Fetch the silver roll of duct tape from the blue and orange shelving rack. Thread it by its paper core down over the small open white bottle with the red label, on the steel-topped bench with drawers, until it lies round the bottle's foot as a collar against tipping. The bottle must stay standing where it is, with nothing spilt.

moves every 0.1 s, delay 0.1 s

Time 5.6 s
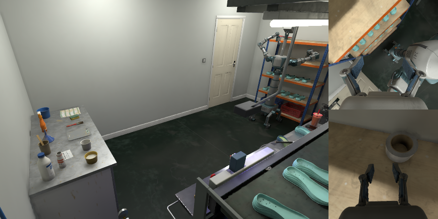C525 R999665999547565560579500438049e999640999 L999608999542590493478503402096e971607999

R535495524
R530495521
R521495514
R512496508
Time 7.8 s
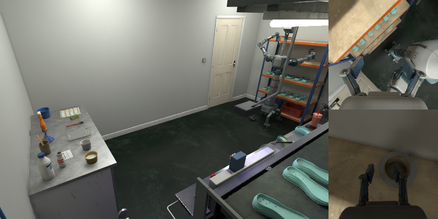C525 R999666999547564560578500438049e999645999 L999608999542590493478503402096e971607999

R501511503
R500509502
R500506501
R499503500
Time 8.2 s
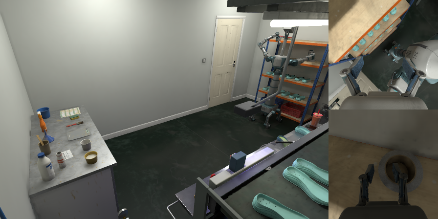C525 R999671999547564560578500438049e999648999 L999608999542590493478503402096e971607999

R499500499
hold
R499498499500499500460
R499499499500500500460
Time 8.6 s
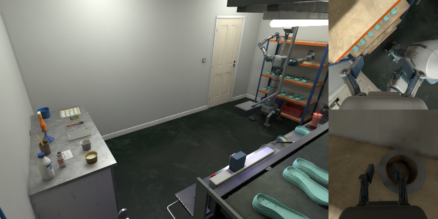C525 R999672999547564560578500438049e999649999 L999608999542590493478503402096e971607999

R499499498500500500460
R499498498501500500460
hold
R499498498500500500500
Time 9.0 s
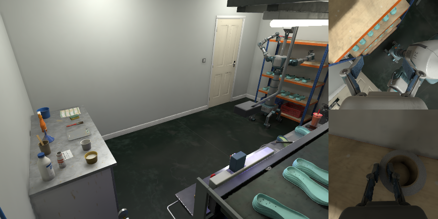C525 R999672999547564560579500438022e999649999 L999608999542590493478503402096e971607999

hold
R498495498
R497491496
R493487490
R487485483
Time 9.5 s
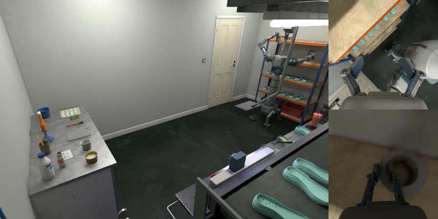C525 R999671999547564560579501438022e999648999 L999608999542590493478502402096e971607999

R478487473
R472491464e503489455
R469495459e500491450
R468496458e498495452
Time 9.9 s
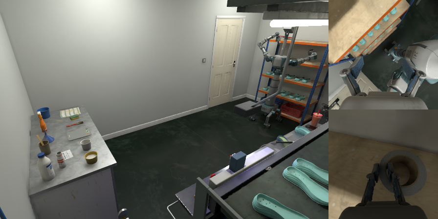C525 R999667999548564560578500438022e999644999 L999608999542590493478502402096e970607999

R468497458e496498454
R468497459e494500456
R468497460e492502458
R467497460e490503460
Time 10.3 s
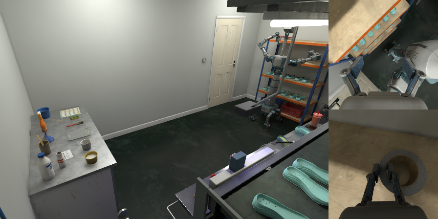C525 R999666999548564561578501438022e999642999 L999608999542590493478502402096e971607999

R468497461
R471497465
R478497474
R486498483
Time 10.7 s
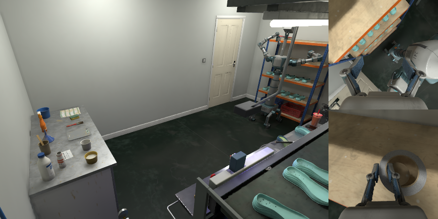C525 R999666999547564561578501438022e999645999 L999608999542590493478503402096e971607999

R493498492
R497498498
hold
R498498500500500499500
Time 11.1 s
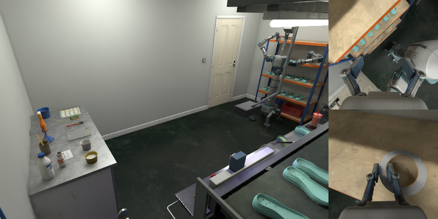C525 R999666999547564561579501438022e999646999 L999608999542590493478503402096e971607999

hold
hold
hold
hold
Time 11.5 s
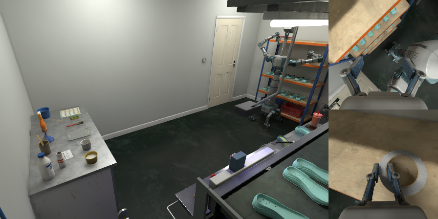C525 R999666999547564561579501438022e999646999 L999608999542590493478503402096e971607999

R499497501
hold
hold
R498498500
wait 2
B498500501
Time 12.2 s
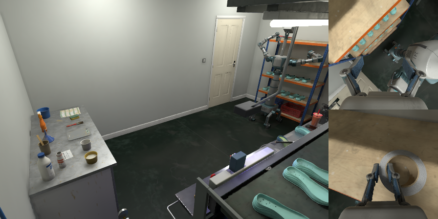C525 R999666999547564561579501438022e999646999 L999608999542590493478503402096e971607999

B492501503
B483503506
B474505509
B466507512
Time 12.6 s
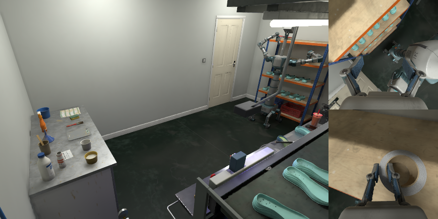C525 R999666999546564561579501439022e999646999 L999608999542591493479502402096e966607999

B459508515
B451509518
R497497501499500499500 B445509520
B440510521
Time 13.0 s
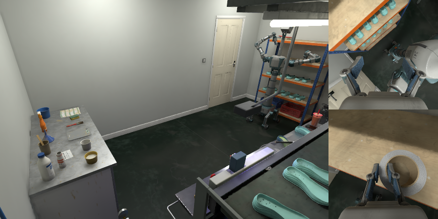C525 R999666999544564563582501443022e999646999 L999608999543590495484503401096e945607999

B436510523
B433511524
B432511525
B432511525
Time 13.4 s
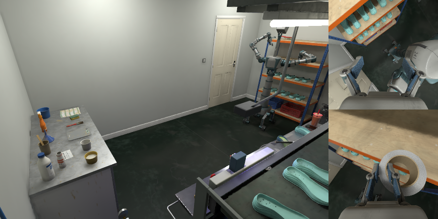C525 R999665999539564566586500448022e999646999 L999608999543590498490502401096e914607999

B433511524
B434511524
B437511523
B442510521
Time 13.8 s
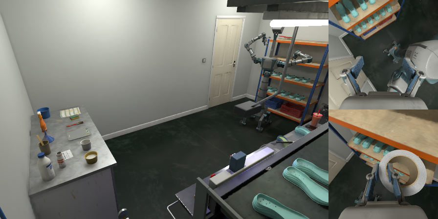C525 R999665999534564568589500455022e999646999 L969608999543590501498502400096e882607999

B448509519
B454508517
B462507514
R502500499 B469505511
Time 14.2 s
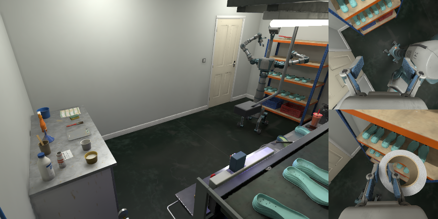C525 R999665999530564570592500460022e999646999 L944608999543590504504503400096e858607999

B478503508
B487502505
B494502502
B496503503
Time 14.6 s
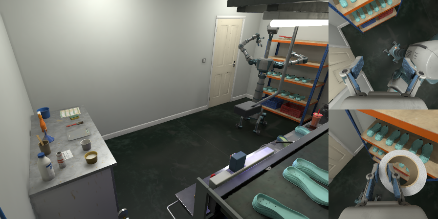C525 R999665999529564571593500463022e999646999 L934608999543590505506503400096e848607999

B493506507
B488510512
B482514517
B477517522
